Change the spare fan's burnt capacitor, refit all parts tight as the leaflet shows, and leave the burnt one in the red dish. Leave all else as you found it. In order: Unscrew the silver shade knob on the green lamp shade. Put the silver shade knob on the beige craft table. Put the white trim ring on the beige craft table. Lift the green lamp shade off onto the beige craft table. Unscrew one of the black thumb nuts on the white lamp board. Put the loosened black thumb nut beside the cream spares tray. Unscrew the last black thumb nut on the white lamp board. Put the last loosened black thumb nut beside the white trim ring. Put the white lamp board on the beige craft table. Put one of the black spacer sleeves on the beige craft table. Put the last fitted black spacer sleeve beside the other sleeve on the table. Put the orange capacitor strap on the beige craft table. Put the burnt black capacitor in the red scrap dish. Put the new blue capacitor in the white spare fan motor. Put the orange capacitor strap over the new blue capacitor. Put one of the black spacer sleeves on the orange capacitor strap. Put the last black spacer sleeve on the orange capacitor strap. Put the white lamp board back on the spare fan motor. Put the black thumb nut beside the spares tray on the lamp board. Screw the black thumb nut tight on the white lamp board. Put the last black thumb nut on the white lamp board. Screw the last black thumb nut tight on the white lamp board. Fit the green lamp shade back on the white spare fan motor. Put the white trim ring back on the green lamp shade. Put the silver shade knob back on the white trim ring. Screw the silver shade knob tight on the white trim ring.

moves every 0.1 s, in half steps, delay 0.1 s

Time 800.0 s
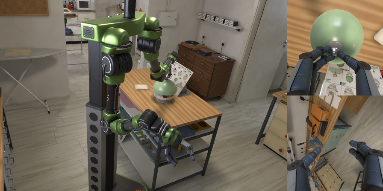C527 R558673444552578465427561530072t500455645i512544647m488544647e469687522 L572708759504600494443507582010t500514643i512482646m488492644e542668671

L491496495t500495498i500506498m500502499
Lt500501500i500499500m500499500
Lt500502500i500498500m500498500
Lt500503500i500498500m500497500
Lt500504500i500497500m500496500
Lt500513501i500489500m500481501
Li500491500m500476502
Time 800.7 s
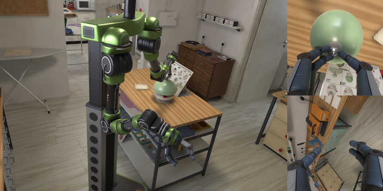C527 R558673444552578465427561530072t500455645i512544647m488544647e469687522 L572708759504600494443507582018t500519644i512478647m488489644e541668671

Lt500509501i500495500m500477501
Lm500492501
L500498500m500501501
L500486500
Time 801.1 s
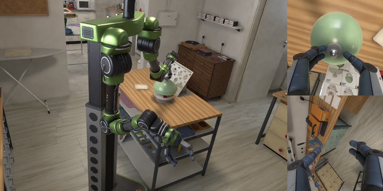C527 R558673443552578466427562530072t500455645i512544647m488544647e469687522 L571707758504600494443507582043t500529645i512471647m488467646e541668671

L499470499m500503500
L496454496
L491444486
L480446457
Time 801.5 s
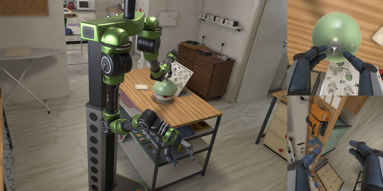C527 R558673444552578465427562530072t500455645i512544647m488544647e469687522 L571703758504600494443507582042t500530645i512471647m488471647e542667671

L466450425
L456456397
L452458386
L458466394
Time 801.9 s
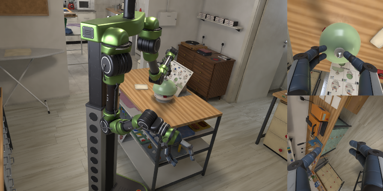C527 R558673444552578465427561530072t500455645i512544647m488544647e469687522 L566695747504600495443507582042t500530645i512471647m488471647e539672666

L466474412
L473482432
L478486444
L482488457
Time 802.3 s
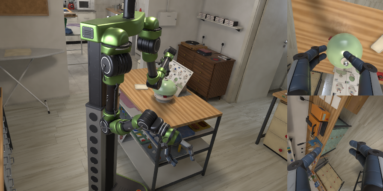C527 R558673444552578465427561530072t500455645i512544647m488544647e469687522 L561691734504600495443507582042t500530645i512471647m488471647e535678656

L486492468
L489492479
L491496486
L494496492
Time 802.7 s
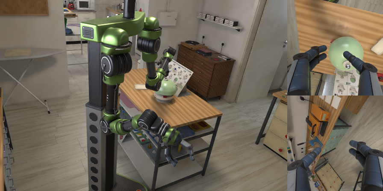C527 R558673444552578465427562530072t500455645i512544647m488544647e469687522 L559690729504600494443507582042t500530645i512471647m488471647e533680653

hold
hold
hold
hold
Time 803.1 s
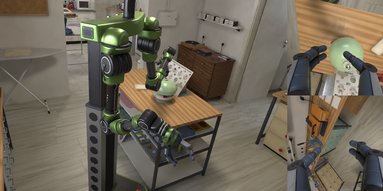C527 R558673444552578466427562530072t500455645i512544647m488544647e469687522 L559690728504600494443507582042t500530645i512471647m488471647e533680652

hold
hold
hold
hold
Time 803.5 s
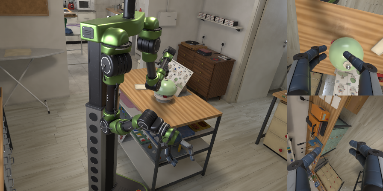C527 R558673444552578466427562530072t500455645i512544647m488544647e469687522 L559690728504600494443507582042t500530645i512471647m488471647e533680653

done
